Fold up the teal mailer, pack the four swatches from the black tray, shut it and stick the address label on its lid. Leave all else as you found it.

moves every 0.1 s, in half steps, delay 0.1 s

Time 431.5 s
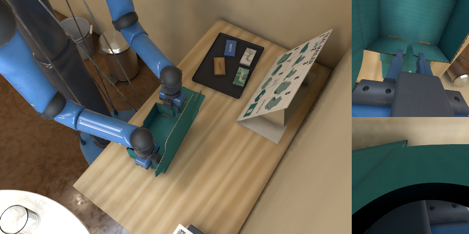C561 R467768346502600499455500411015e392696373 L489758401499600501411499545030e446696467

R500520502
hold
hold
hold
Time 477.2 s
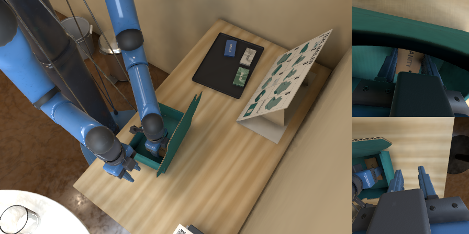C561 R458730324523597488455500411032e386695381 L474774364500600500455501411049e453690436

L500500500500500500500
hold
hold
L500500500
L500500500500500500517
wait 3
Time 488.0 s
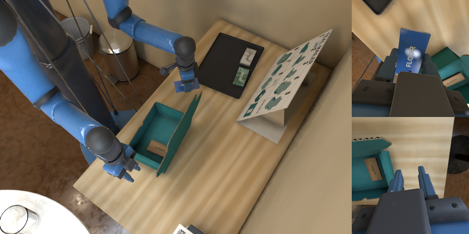C561 R458730324523597488455500411032e386695381 L501746420500600501512501401049e440696472

L462500435500532500500
L466502438500532500500
L469502441500532502500
L473506443498530502500
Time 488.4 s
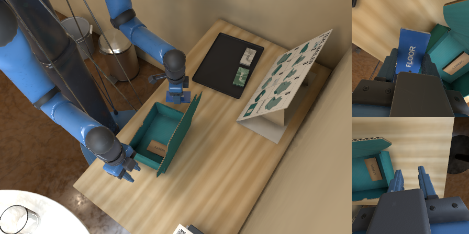C561 R458730324523597488455500411032e386695381 L493747407501600501487501401049e444696469

L476510446498530502500
L480512449500528500500
L481516453500528500500
L482518456500528500500
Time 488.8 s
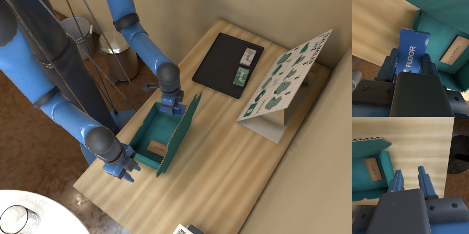C561 R458730324523597488455500411032e386695381 L488750395501600501466501406049e447696464

L484520458500524502500
L484530460500514502500
L484540460498504500500
L485548464
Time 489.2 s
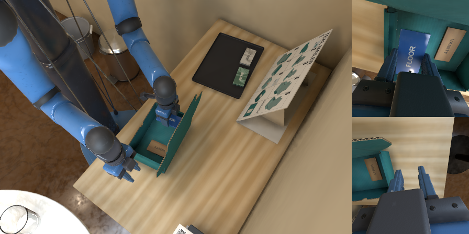C561 R458730324523597488455500411032e386695381 L484757386500600501455501411049e450695458

L490552469
L494554480
L498550491
L500538498
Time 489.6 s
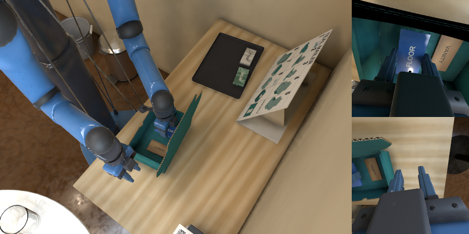C561 R458730324523597488455500411032e386695381 L483769382500600501455501411049e451695453

L502524500
L502516502
L500512502
L500510500
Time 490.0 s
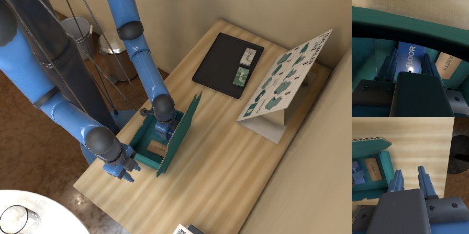C561 R458730324523597488455500411032e386695381 L483773382500600501455501411049e452694452

L500508500
hold
hold
L500500500500500500500
hold
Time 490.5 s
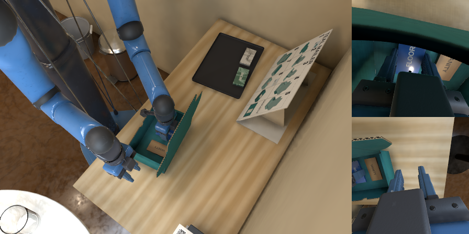C561 R458730324523597488455500411032e386695381 L483774381500600500455500411049e452694452

hold
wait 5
L500500500500500500517
hold
hold
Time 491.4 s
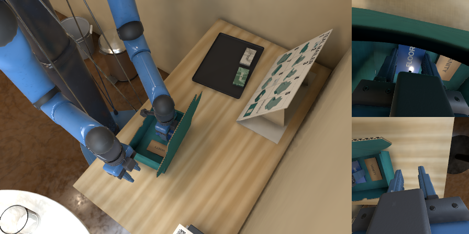C561 R458730324523597488455500411032e386695381 L483774381500600500455500411049e452694452

hold
hold
hold
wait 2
L500494500
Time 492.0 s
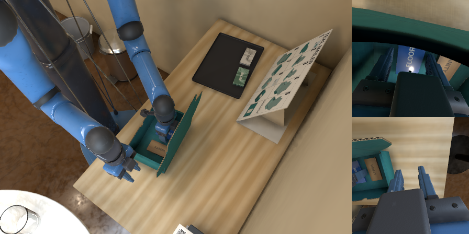C561 R458730324523597488455500411032e386695381 L483774381500600500455500411066e452694452

L500478502502500500500
L499462504
L499450504
L503444507500498500500
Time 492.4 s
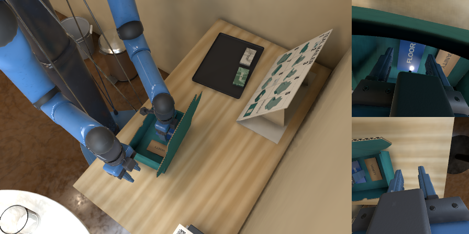C561 R458730324523597488455500411032e386695381 L483768382500600501455501411066e451695454

L507436516500496500500
L511436527500494500500
L513448537500490500500
L515464546502484500500
